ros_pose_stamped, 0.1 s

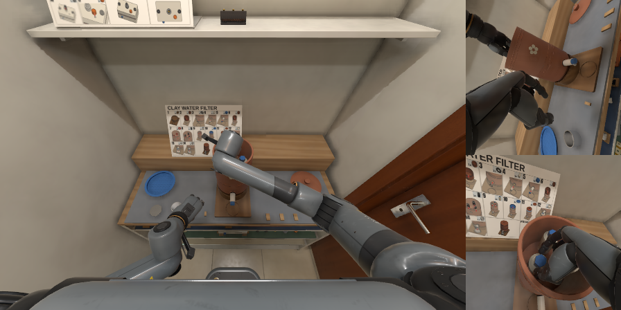R 567 38 329, -1 32 -95, 87 -46 -16, 18, tips 17 22 123, 26 70 125, 6 43 74, -13 40 66. L 365 165 253, 34 30 -89, -81 58 -12, 20, tips 17 -21 124, 26 -72 125, 6 -44 74, -13 -40 66. Base. Head 0 50. Camera 127 1 876, 64 0 -77, 0 -100 0
right_pose: {position: {x: 0.5668, y: 0.0378, z: 0.3292}, orientation: {x: -0.851, y: -0.500, z: -0.078, w: 0.142}}
right_gripper: {position: 0.0179}
right_thumb: {thumb_x: 0.0170, thumb_y: 0.0222, thumb_z: 0.1234}
right_index: {index_x: 0.0256, index_y: 0.0697, index_z: 0.1246}
right_middle: {middle_x: 0.0056, middle_y: 0.0434, middle_z: 0.0741}
right_ring: {ring_x: -0.0131, ring_y: 0.0398, ring_z: 0.0659}
left_pose: {position: {x: 0.3647, y: 0.1650, z: 0.2528}, orientation: {x: -0.458, y: 0.857, z: 0.055, w: 0.229}}
left_gripper: {position: 0.0201}
left_thumb: {thumb_x: 0.0169, thumb_y: -0.0211, thumb_z: 0.1237}
left_index: {index_x: 0.0258, index_y: -0.0717, index_z: 0.1255}
left_middle: {middle_x: 0.0056, middle_y: -0.0438, middle_z: 0.0744}
left_ring: {ring_x: -0.0131, ring_y: -0.0403, ring_z: 0.0663}
base: {forward: 0.0000, left: 0.0000, turn_left: 0.000}
head: {pan: 0.000, tilt: 0.873}

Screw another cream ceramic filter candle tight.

right_pose: {position: {x: 0.5682, y: 0.0370, z: 0.3301}, orientation: {x: -0.809, y: -0.564, z: -0.069, w: 0.151}}
right_gripper: {position: 0.0170}
right_thumb: {thumb_x: 0.0166, thumb_y: 0.0234, thumb_z: 0.1234}
right_index: {index_x: 0.0259, index_y: 0.0694, index_z: 0.1244}
right_middle: {middle_x: 0.0056, middle_y: 0.0433, middle_z: 0.0742}
right_ring: {ring_x: -0.0133, ring_y: 0.0399, ring_z: 0.0656}
left_pose: {position: {x: 0.3651, y: 0.1646, z: 0.2526}, orientation: {x: -0.457, y: 0.857, z: 0.055, w: 0.229}}
left_gripper: {position: 0.0203}
left_thumb: {thumb_x: 0.0167, thumb_y: -0.0205, thumb_z: 0.1237}
left_index: {index_x: 0.0262, index_y: -0.0724, index_z: 0.1255}
left_middle: {middle_x: 0.0056, middle_y: -0.0439, middle_z: 0.0744}
left_ring: {ring_x: -0.0134, ring_y: -0.0410, ring_z: 0.0656}
base: {forward: 0.0000, left: 0.0000, turn_left: -0.001}
head: {pan: 0.003, tilt: 0.872}
